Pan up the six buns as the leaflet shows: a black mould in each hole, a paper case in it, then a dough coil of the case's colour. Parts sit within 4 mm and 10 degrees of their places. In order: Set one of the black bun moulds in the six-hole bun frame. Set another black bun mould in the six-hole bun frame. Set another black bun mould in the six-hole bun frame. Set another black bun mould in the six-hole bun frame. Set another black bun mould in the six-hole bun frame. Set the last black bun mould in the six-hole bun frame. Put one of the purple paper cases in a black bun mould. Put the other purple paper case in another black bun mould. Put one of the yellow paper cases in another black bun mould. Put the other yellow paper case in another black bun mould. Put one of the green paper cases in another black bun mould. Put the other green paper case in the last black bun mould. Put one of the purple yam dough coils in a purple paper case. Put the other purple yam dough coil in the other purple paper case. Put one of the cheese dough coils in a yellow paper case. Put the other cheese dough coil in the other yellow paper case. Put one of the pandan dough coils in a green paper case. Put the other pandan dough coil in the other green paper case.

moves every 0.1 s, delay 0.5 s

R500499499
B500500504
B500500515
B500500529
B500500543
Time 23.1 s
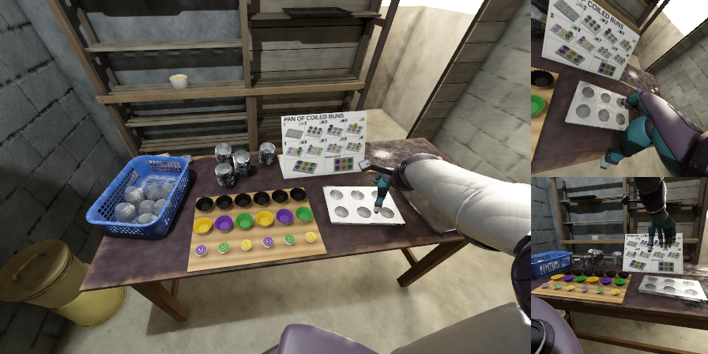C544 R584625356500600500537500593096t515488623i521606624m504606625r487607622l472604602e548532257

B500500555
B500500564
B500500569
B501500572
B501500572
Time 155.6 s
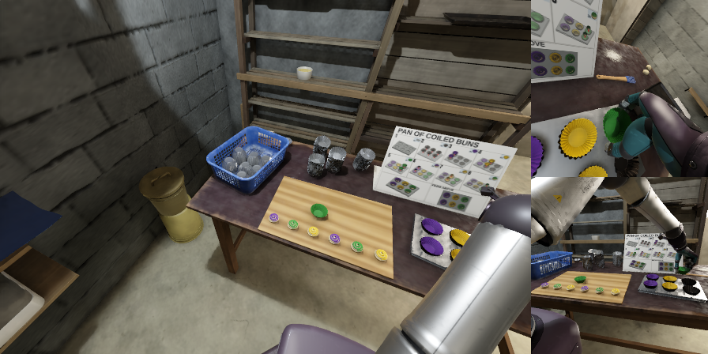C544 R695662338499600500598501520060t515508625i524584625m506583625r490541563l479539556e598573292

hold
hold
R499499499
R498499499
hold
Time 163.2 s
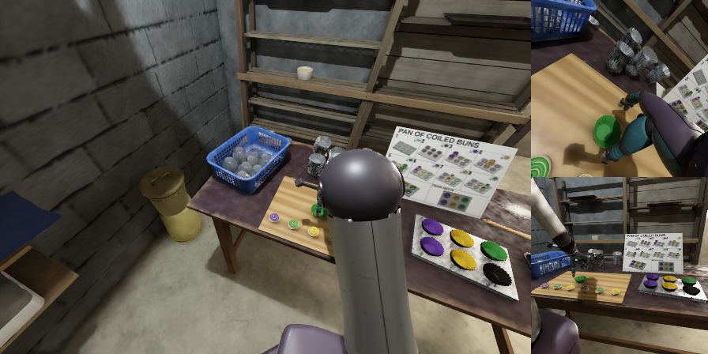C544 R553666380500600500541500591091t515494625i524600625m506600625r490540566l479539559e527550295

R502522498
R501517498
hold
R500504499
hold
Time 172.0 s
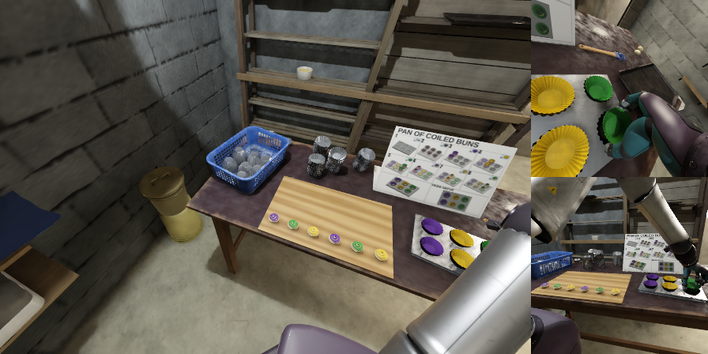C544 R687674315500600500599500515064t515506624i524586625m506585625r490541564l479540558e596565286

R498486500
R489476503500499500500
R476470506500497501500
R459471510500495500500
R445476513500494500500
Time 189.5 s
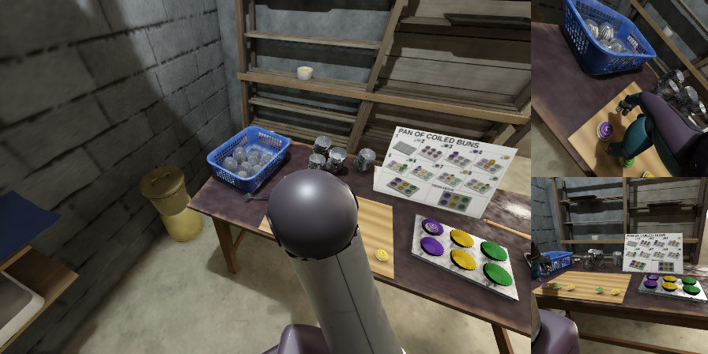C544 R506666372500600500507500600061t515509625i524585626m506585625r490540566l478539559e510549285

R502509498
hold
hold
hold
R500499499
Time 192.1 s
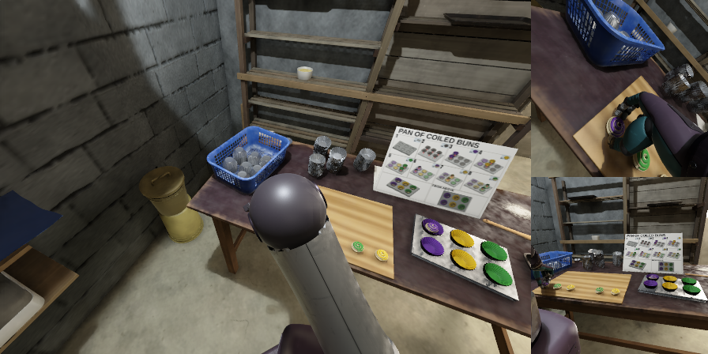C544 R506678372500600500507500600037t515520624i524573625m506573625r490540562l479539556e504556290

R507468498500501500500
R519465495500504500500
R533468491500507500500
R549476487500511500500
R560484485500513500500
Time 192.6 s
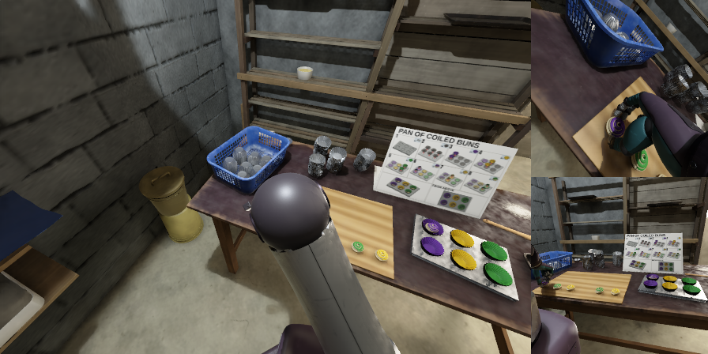C544 R506674372500600500507500600037t515520624i524572626m506573625r490541561l478540555e506554289

R566492485500515500500
R568497485500516500500
R568499485500517500500
R567499484500517500500
R567499484500517500500
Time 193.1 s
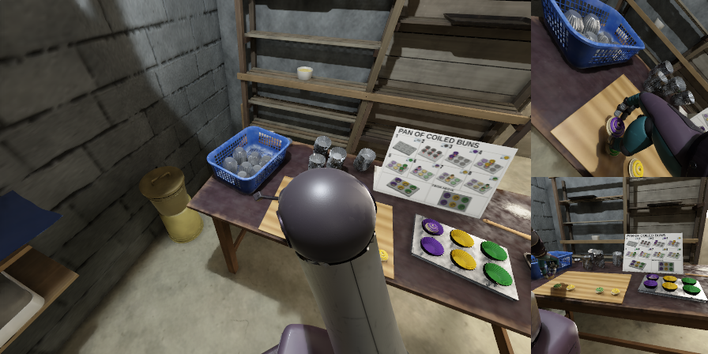C544 R518663369500600500517500599037t515520624i524572626m506573625r490541561l478540555e513546283

R567499483500517500500
R567499484500518500500
R567499483500518500500
R567499484500518499500
R567500485500518499500
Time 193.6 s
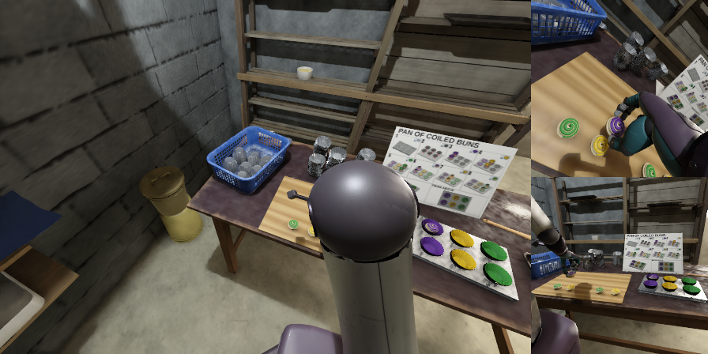C544 R550662362500600500543500591037t515520624i524572626m506573625r490541561l478540555e522543282

R567499485500517499500
R567499485500517500500
R567498484500517500500e531504510
R567499484500517500500e532506511
R566500485500516500500e532507512
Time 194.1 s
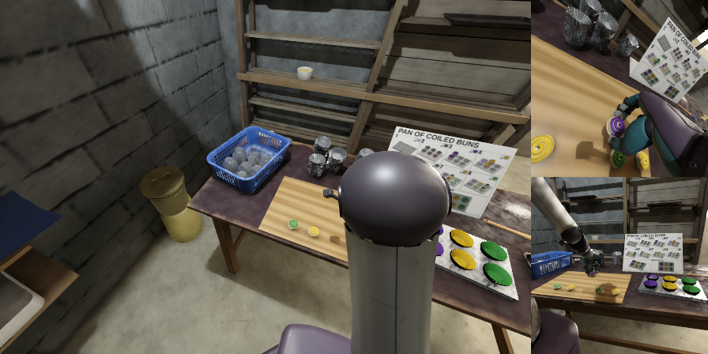C544 R577662356500600500563500577037t515520624i524572626m506573625r490541561l478540555e529543285

R565501486500516499500e531509513
R564501485500515499500e532510512
R565501483500515499500e534511509
R563502482501514500500e535512508
R559504484501512500500
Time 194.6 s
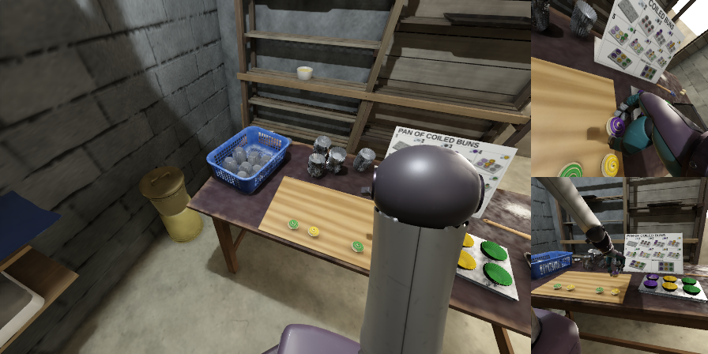C544 R609661349499600500583501556037t515520624i524572626m506573625r490541561l478540555e544545291

R549506488500510500500
R538506491500508500500
R525505493
R514504495
R506503497500501499500
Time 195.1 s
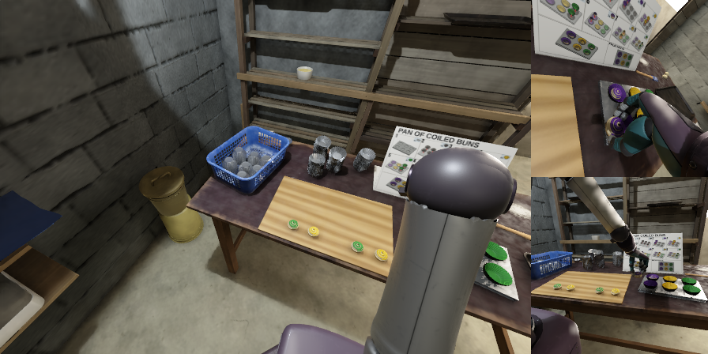C544 R636663343500600500593500537037t515520624i524572626m506573625r490541561l478540555e559549295

hold
hold
hold
hold
R500504499
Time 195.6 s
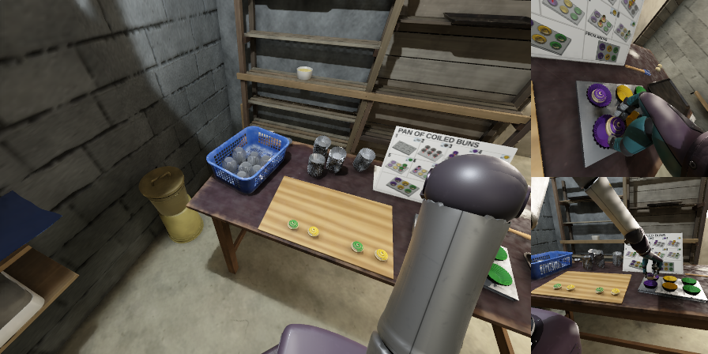C544 R647665340499600500595501531037t515520624i524572626m506573625r490541561l478540555e566553297

R501510499
R501515499
R502517499
R501515498
R500511498
R500507498
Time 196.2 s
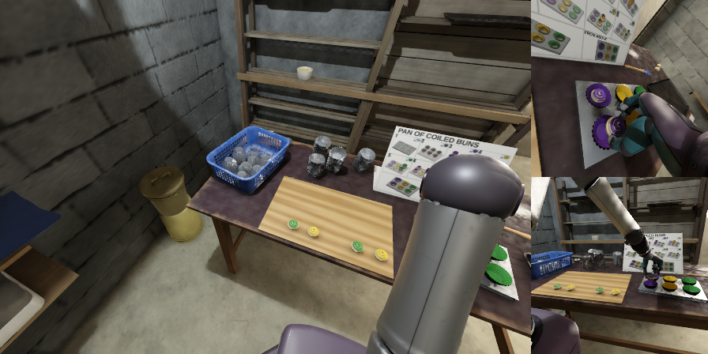C544 R648666340500600500595500530037t515520624i524572626m506573625r490541561l478540555e566554298

hold
hold
R500500499
hold
hold
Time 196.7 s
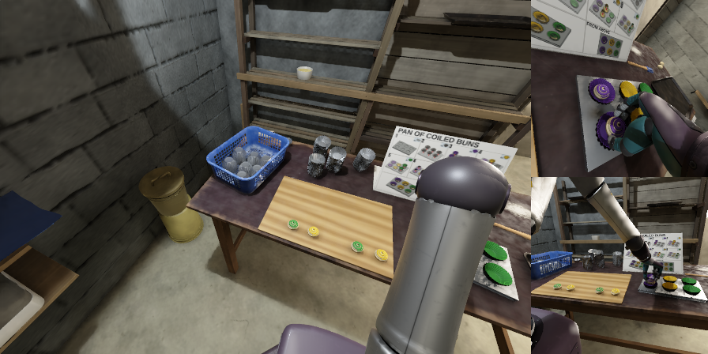C544 R648673340500600500595500530037t515520624i524572626m506573625r490541561l478540555e567558301

Rt501503500i500498500m500498500
R499497499t500501500i500499500m500499500
R499494499t500498500i500502500m500502500
R499492499
R499493499
Ri500501500r500500501l500500501
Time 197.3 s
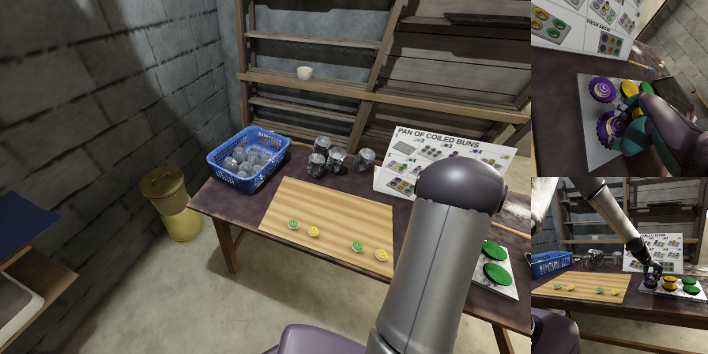C544 R648674340500600500595500530038t515520625i524572626m506573625r490541561l478540555e568558302

Rt500501500r500500502l500499502
Rm500499500r500499503l501499503
Rr500500502
R500500499t500506500i500493500m500495500r500500503l500500502
R499503497m500495500
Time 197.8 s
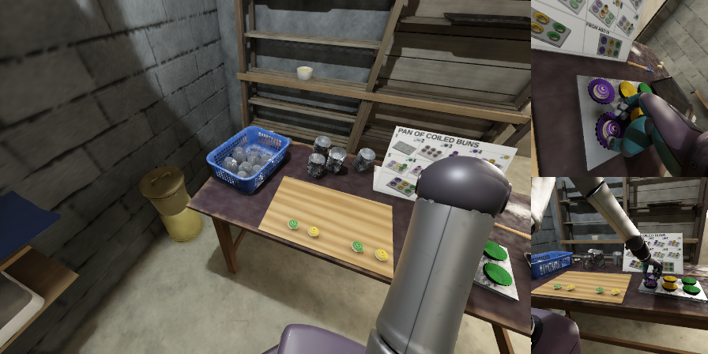C544 R648671340500600500595500530041t515518625i524574626m506575625r490541561l478540555e567557301

R499506496t500502500i499498500m500498500
R499508496t500505499i499497499m500497499r500500499l501500500
R500507498t499500500i500499500m500499500r500499500l501500500
R500505499t500504499i500497499m500498499r500500499
R500502500r500500497l500500498
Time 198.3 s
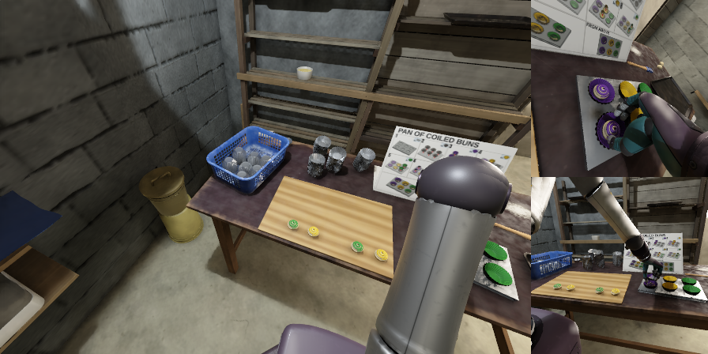C544 R648672340500600500595500530032t515523625i524569626m506571625r490540566l478539559e567557301

R500501501t500499500i500501500m500499500r500500501l500500501
R500500501
Rt500502500i500500501r500500501l500500501
R500500500t500504500i500498500r500501498l500500498
Rr500500497
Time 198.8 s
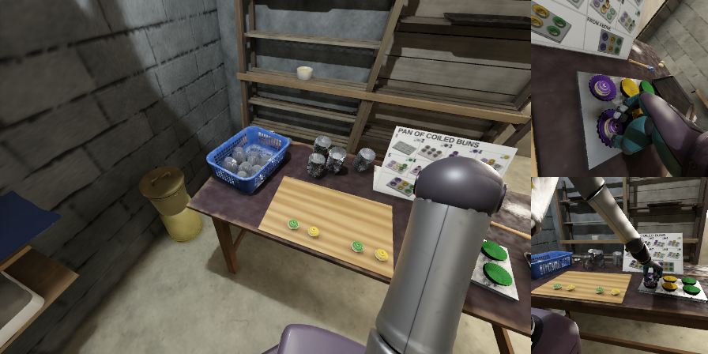C544 R648674339500600500595500530026t515526624i524566625m506569625r490540565l479540559e568558302

Rm500499500r500500497l500500497
hold
R500499499t500501500
R500494499m500499500r500500501l500500501
R500489499t500499500i500501500m500501500
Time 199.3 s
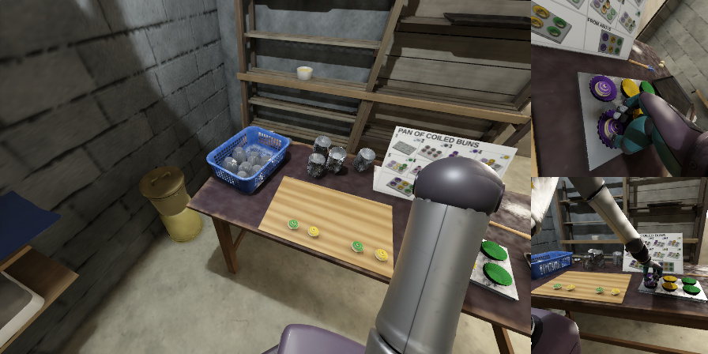C544 R648674340500600500595500530026t515526624i524567625m506569625r490540565l479539558e568559302

R500490499t500496500i500505500m500504500
Rt500494500i500507500m500505500r500500502l500500501
Rt500495500l500500502
R500499499r500500502
Rl501500501
R500498499t500495500i500505500m500505500
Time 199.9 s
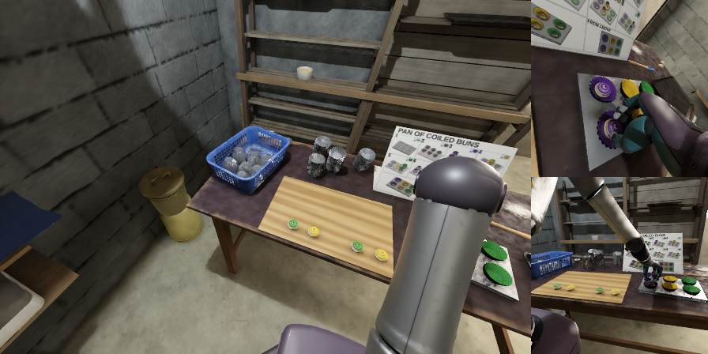C544 R648672340500600500595500530027t515526624i524567625m506569625r490540563l478540557e567557301

R499493499t500488500i500512500m500512500
R496487498501499500500
R487479497501498500500
R476476496500496500500
R462478494500493500500
R451484492500491500500
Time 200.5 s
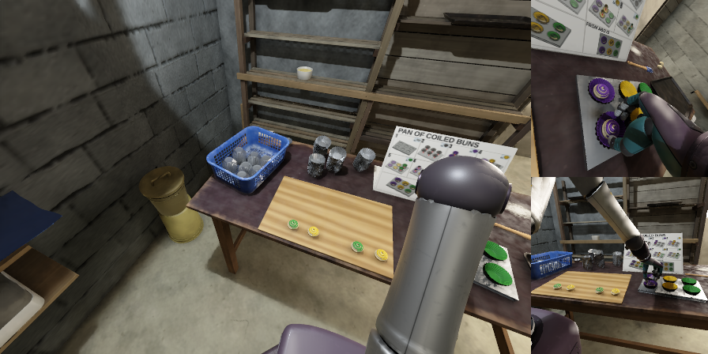C544 R648671340500600500595500530043t515518625i524576625m506577625r490540566l479539559e567557300

R444490490500489500500
R441495489500489500500
R440499490500488501500
R441502491500488501500
R448504492500488501500
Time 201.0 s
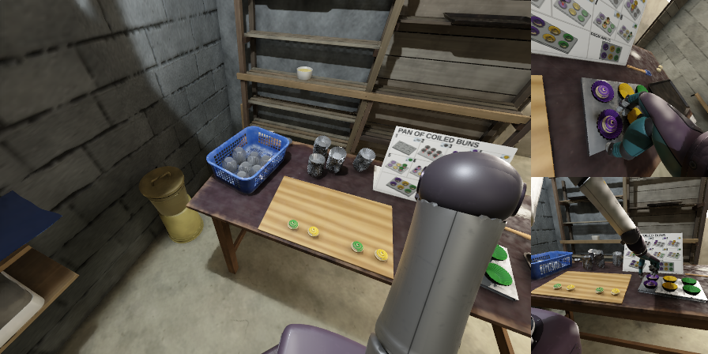C544 R638663338500600500593500536061t515509624i524585625m506585625r490540566l479539559e558548293

R456505493500489500500
R468507495500492500500
R477509496499494500500
R487508497
R493506498500498501500
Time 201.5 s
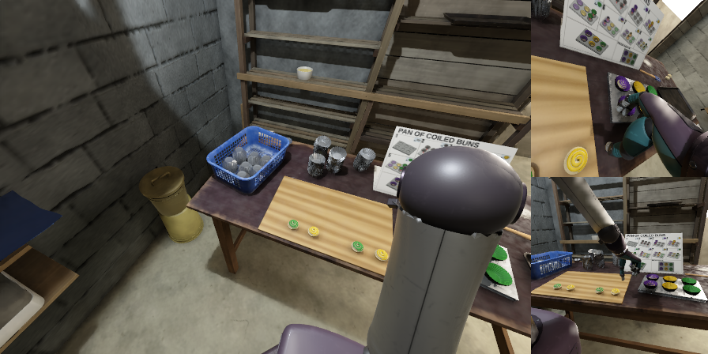C544 R615661335500600501587499550061t515509624i524585625m506585625r490540566l479539559e546542287

hold
hold
R501500498500500500500
hold
hold
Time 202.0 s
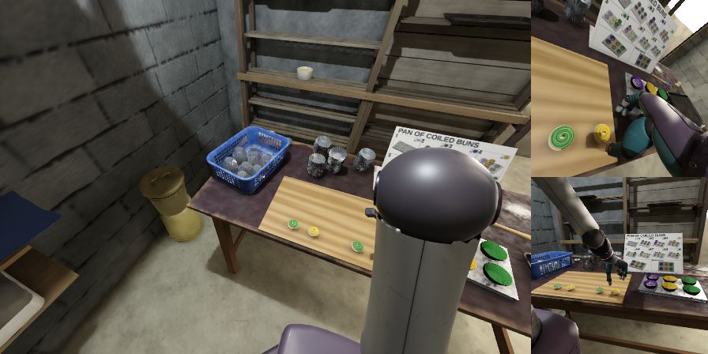C544 R601665333501600500580500560061t515509624i524585625m506585625r490540566l479539559e539541285

R500499499
hold
R500504499
R501512498
R500520497
R500525497
R499524497
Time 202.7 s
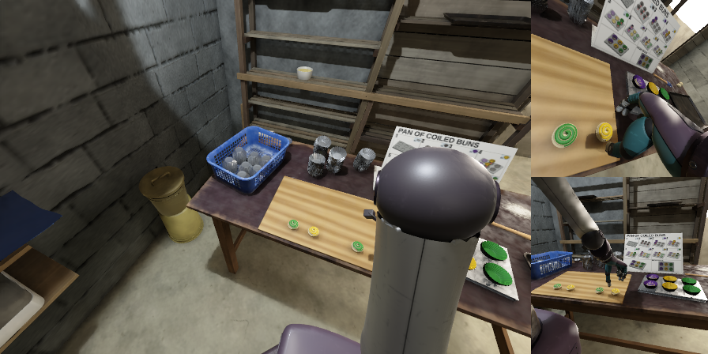C544 R601666333500600500580500560061t515509624i524585625m506585625r490540566l479539559e539542285

R499520498
R499514498
hold
hold
hold
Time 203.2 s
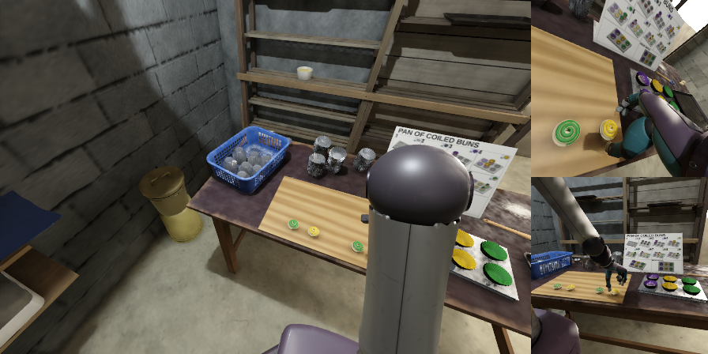C544 R601673333500600500580500560061t515509624i524585625m506585625r490540566l479539559e540545291

hold
Rt500513500i500488500m500488500
hold
Rt500512500i500488500m500488500
Rt500510500i500489500m500488500
Rt501500500i500499500m501500500
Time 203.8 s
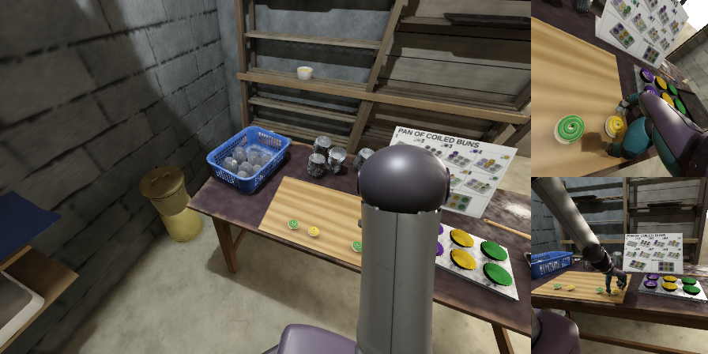C544 R600677332500600500580500560061t515509624i524585625m506585625r490540566l479539559e540549297

Rt501503499i499500499m500502499r500500498l500500498
R500500499r500500497
Rt501508498i499495499m500496499r500500497l500500497
Rt500507499i500494500r500501498
Rm500495500r500501498
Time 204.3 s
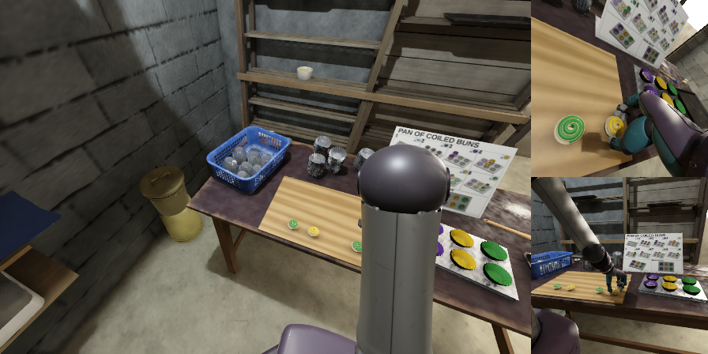C544 R600677332500600500580500560037t514519625i524572626m506571626r490540566l479539559e540549297

hold
hold
R500493499
R501485500
R506474500500501500500
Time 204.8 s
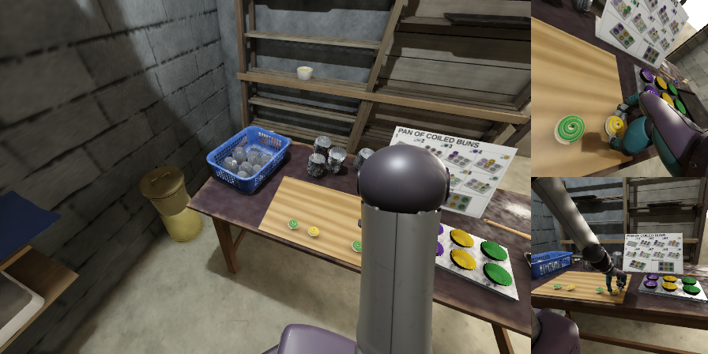C544 R600677332500600500580500560037t515520624i524573626m506572625r490541562l479540556e540549297

R513468500500502500500
R526468502500504500500
R538472504500507500500
R551480509500509500500
R558487512500510500500
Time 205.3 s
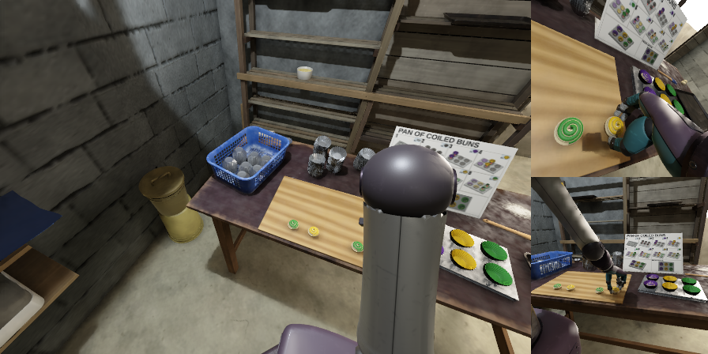C544 R600674332500600500580500560037t515520625i524572626m506571626r490541561l479540556e540548295

R561494511500510500500
R562498510500509500500
R563499509501508500500
R565498510501508500500
R564497511501508499500
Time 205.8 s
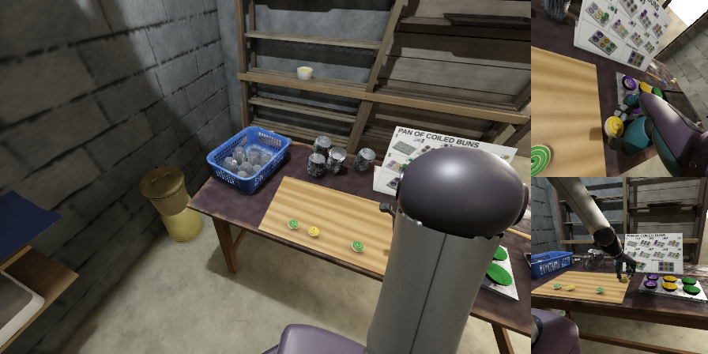C544 R615663335500600500585500553037t515520625i524572626m506571626r490541561l479540556e546542286

R563497512500507499500e541521508
R562498512500506499500
R562500511500506500500
R558503511501506500500t502507499m500497499r499500499l500501499
R553505510501505499500
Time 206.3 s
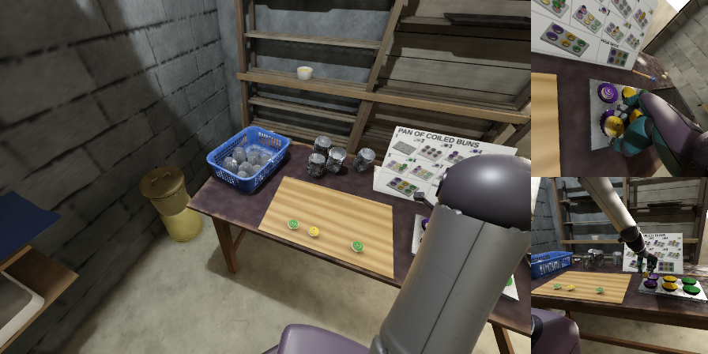C544 R643662340499600500591501541037t515520625i524572626m506571626r490541561l479540556e564548290

R541507509501503499500
R530507506500502499500
R518506503
R509504501
R504502500
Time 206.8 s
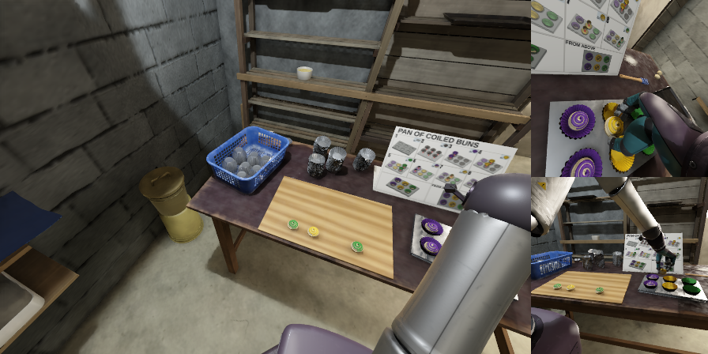C544 R669663346499600500595501532037t515520625i524572626m506571626r490541561l478540555e582559293

hold
hold
hold
Rt499507499
hold
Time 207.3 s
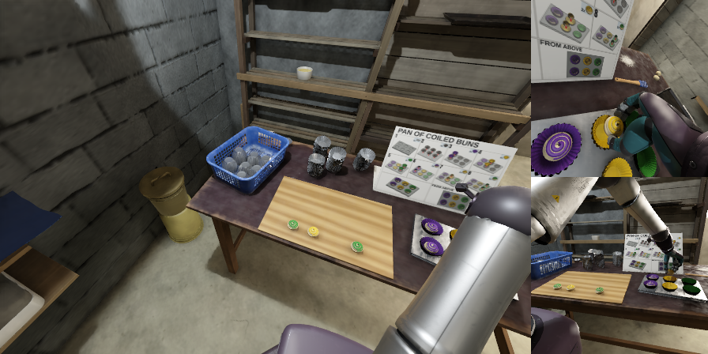C544 R680665348500600500595500530037t516520625i524572626m506571626r490541561l478540555e591568295

hold
R498499500
hold
hold
hold
R500504499
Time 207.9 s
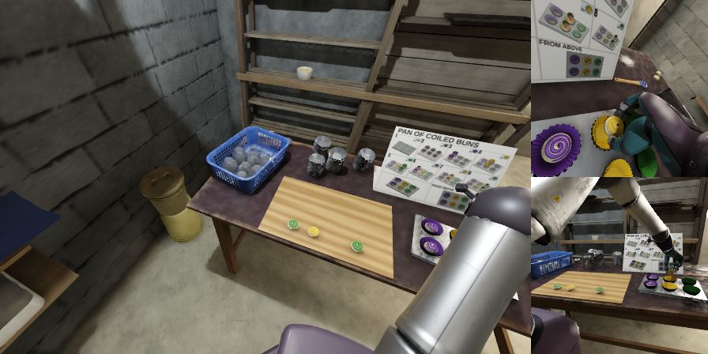C544 R680666348500600500595500530037t515520624i524572626m506571626r490541561l478540555e591568296

R501510499
R501515499
R501516499
R500514499
R499511499
R499507499
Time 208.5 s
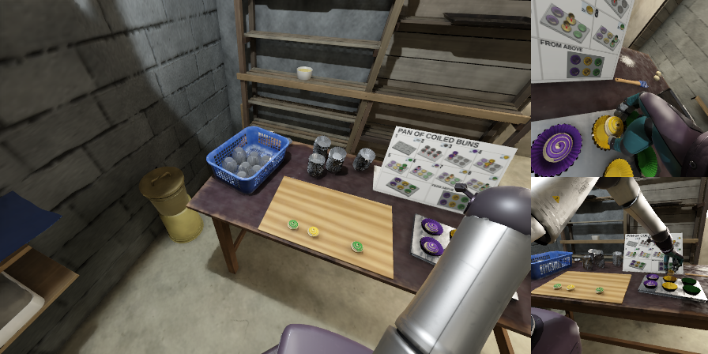C544 R680667348500600500595500530037t515520624i524572626m506571626r490541561l478540555e591569296

R498504499
hold
R499500499t502507499i499495499
hold
hold
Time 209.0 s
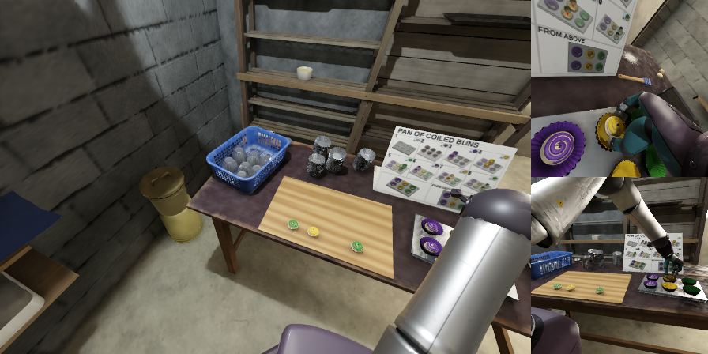C544 R681673348500600500595500530037t515520624i524572626m506571626r490541561l478540555e592572298

hold
R499498499t500506499i499496499m500498499
R499496500t500502500i500499500m500499500
R499493500t500499500i500501500m500501500
R499492500t500498500i500502500m500502500
